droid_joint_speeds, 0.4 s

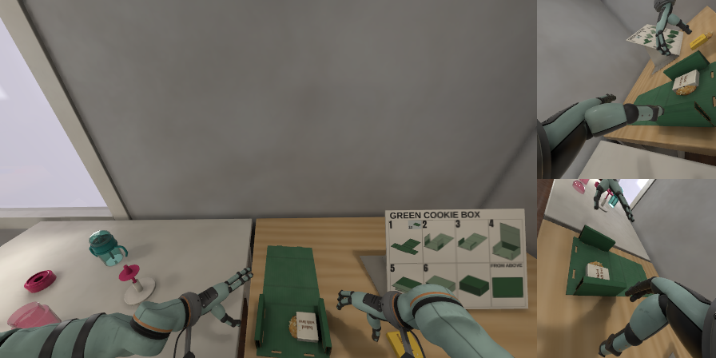R joints 19 43 -18 128 77 -93 27, 406 -172 852, 0 0 -100, 68 73 0, 76, tips 12 -5 104, 18 84 105, 3 84 105. L joints 30 70 -53 135 19 -44 71, 409 152 856, 30 -22 -93, -75 55 -37, 81, tips 68 -26 87, 22 -120 81, 4 -129 86. Torso joints 231. Base. Camera 161 11 1382, 87 11 -49, 12 -99 -2

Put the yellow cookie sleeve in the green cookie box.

[-0.08, 0.25, 0.23, -0.31, 0.78, 0.12, -1.13, 0.06, 0.000, 0.000, 0.000, 0.000, 0.000, 0.000, 0.000, 0.000, 0.000, 0.00, 0.00, 0.00, -0.01, 0.00, 0.00, 0.00, 0.00, 0.000, 0.000, 0.000, 0.000, 0.000, 0.000, 0.000, 0.000, 0.000, 0.002, 0.000, 0.000, 0.000]
